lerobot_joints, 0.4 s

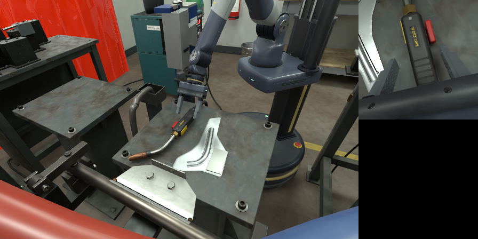R joints -16 50 99 -84 -16 -119, 545 207 53, 42 41 -81, 70 -72 -1, 68. Torso joints 408. Camera 712 824 526, -17 -77 -62, -96 27 -7
{"j1.pos": -16.2, "j2.pos": 50.2, "j3.pos": 98.9, "j4.pos": -83.8, "j5.pos": -16.4, "j6.pos": -119.5, "grip.pos": 62, "t1.pos": 407.6}

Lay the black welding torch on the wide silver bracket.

{"j1.pos": -16.1, "j2.pos": 55.3, "j3.pos": 97.1, "j4.pos": -71.7, "j5.pos": -17.4, "j6.pos": -132.2, "grip.pos": 62, "t1.pos": 407.7}
